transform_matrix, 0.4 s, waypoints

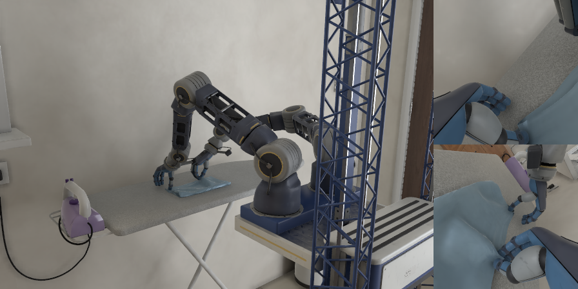R 786 1 901, 6 3 -100, 17 98 4, 0, tips 13 36 102, 17 48 104, 3 47 104, -11 46 102. L 804 167 896, 10 1 -99, -99 -8 -10, 46, tips 13 -10 105, 17 -69 106, 3 -69 105, -10 -69 102. Camera -619 1012 1498, 76 -60 -25, -62 -79 0
right matrix: -0.983 0.174 0.060 0.786 0.175 0.984 0.026 0.001 -0.054 0.036 -0.998 0.901; gripper: 0.000; thumb: 0.013 0.036 0.102; index: 0.017 0.048 0.104; middle: 0.003 0.047 0.104; ring: -0.011 0.046 0.102
left matrix: 0.080 -0.992 0.102 0.804 -0.997 -0.080 0.010 0.167 -0.001 -0.103 -0.995 0.896; gripper: 0.046; thumb: 0.013 -0.010 0.105; index: 0.017 -0.069 0.106; middle: 0.003 -0.069 0.105; ring: -0.010 -0.069 0.102

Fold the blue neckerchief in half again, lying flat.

right matrix: -0.983 0.174 0.059 0.775 0.176 0.984 0.027 0.004 -0.054 0.037 -0.998 0.917; thumb: 0.013 0.040 0.101; index: 0.017 0.045 0.103; middle: 0.003 0.046 0.104; ring: -0.011 0.045 0.102
left matrix: 0.081 -0.991 0.103 0.803 -0.997 -0.080 0.010 0.167 -0.002 -0.103 -0.995 0.894; gripper: 0.048; thumb: 0.012 -0.008 0.105
